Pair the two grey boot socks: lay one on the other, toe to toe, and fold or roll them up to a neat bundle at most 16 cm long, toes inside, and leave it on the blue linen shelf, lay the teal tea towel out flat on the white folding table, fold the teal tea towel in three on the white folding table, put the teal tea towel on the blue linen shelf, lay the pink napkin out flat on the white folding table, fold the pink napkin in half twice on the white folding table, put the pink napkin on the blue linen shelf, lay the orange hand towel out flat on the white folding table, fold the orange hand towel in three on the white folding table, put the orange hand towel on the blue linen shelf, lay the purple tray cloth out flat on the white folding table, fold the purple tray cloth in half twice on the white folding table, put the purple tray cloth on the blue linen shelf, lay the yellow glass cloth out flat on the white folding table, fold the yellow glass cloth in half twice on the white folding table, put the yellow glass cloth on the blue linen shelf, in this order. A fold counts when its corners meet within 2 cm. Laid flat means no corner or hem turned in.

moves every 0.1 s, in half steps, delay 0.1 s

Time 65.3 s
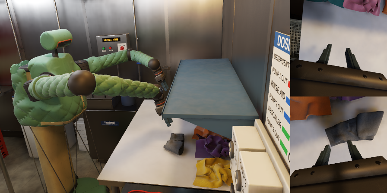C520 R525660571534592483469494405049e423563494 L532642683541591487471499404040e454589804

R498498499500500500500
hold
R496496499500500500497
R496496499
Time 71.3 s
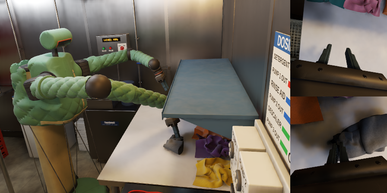C520 R536680564523591466458478412007e437573508 L532642683541590487471499404040e454589804

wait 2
R495494496501500498500
R495490493501498498500
R492480491504496498500
R488468490507496495500
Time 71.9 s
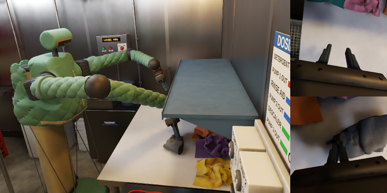C520 R536679564524591467459478412007e436573507 L532642683541590487471499404040e454589804

R489462485508498494500
R491464482508496497500
R493468481508496497500
R491474477510496495500
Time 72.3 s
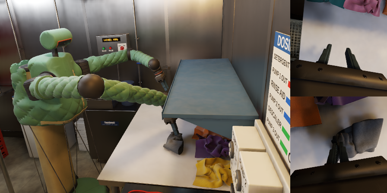C520 R534672560527592473460485409007e430570500 L532642683541590487471500404040e454589804

R488478471511496493500
R486478464512494492500
R486480461514494493500
R484486463512494495500
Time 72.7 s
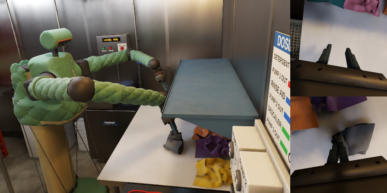C520 R532668554533593482463495407007e422569491 L532642683541590487471499404040e454589804

R486492464514494493500
R487498466515494495500
R486502467515494495500e471522473
R486504467515494495500
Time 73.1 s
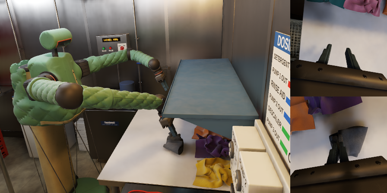C520 R530667547537593493467506406007e412572482 L532642683541590487471499404040e454589804

R488506471512494495500
R490510475512494495500
R491510479511496496500
R490512481511496496500
